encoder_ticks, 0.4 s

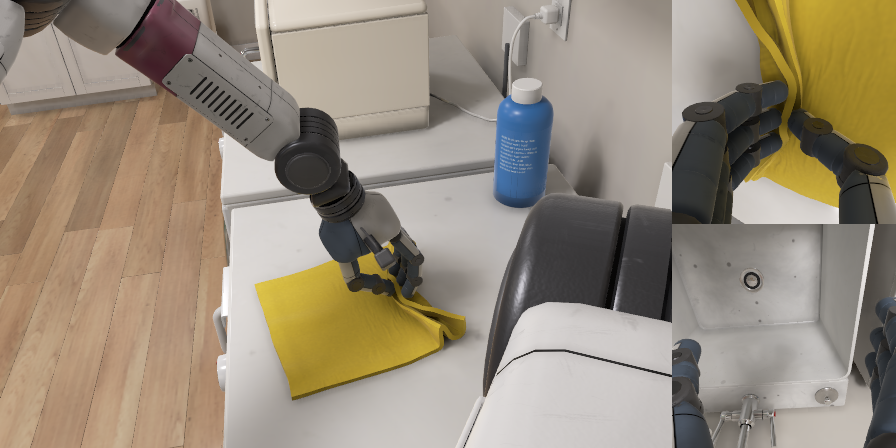R joints 145 3 55 86 142 72 149, 507 22 547, 0 0 -100, 0 100 0, 126, tips 0 -75 145, 23 74 147, 0 74 147, -23 74 147. L joints 157 50 -16 100 -60 -18 17, 523 566 340, 38 8 -92, -90 -19 -38, 3, tips 0 12 145, 23 -7 146, 0 -9 147, -23 -7 146. Torso joints 186. Camera 430 -74 901, 3 81 -58, 99 -11 -9
3692,2079,2674,3029,3667,2862,3742,126,0,-75,145,23,74,147,0,74,147,-23,74,147,3831,2622,1863,3188,1368,1843,2244,3,0,12,145,23,-7,146,0,-9,147,-23,-7,146,186

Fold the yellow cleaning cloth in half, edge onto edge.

3692,2079,2673,3030,3667,2861,3741,126,0,-75,145,23,74,147,0,74,147,-23,74,147,3905,2639,1791,3264,1182,1888,2399,0,0,11,145,23,-6,146,0,-6,146,-23,-7,146,187
